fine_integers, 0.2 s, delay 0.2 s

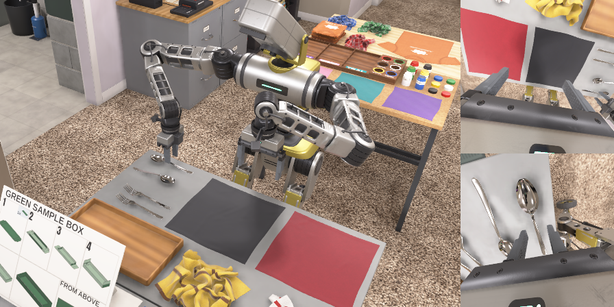R 278 -308 864, 0 0 -100, -100 -4 0, 40. L 446 133 1113, 0 0 -100, 0 -100 0, 110. Base. Camera 1433 566 1952, -71 -38 -59, -50 86 5
27812,-30822,86412,22668,-21748,-39,4003,44622,13311,111310,-31416,-2,4,11000,0,0,0

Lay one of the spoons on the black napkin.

27809,-30823,85850,22670,-21746,-40,4003,44620,13312,111312,-31414,0,7,11000,-17,-1,1
